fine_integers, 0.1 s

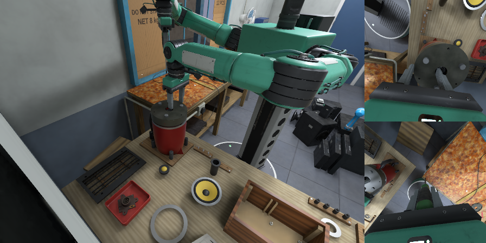R 499 -296 401, 0 0 -100, -26 -97 0, 29. L 568 -27 238, 0 0 -100, 91 41 0, 59. Base. Camera 837 516 602, -39 -69 -61, -88 46 4
49875,-29622,40137,31113,-4046,-33,2896,56779,-2676,23783,17059,26379,-8,5865,0,0,0

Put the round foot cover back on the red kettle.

49871,-29626,40164,31112,-4047,-33,0,56856,-2682,23698,17054,26375,6,4887,5,-5,-2
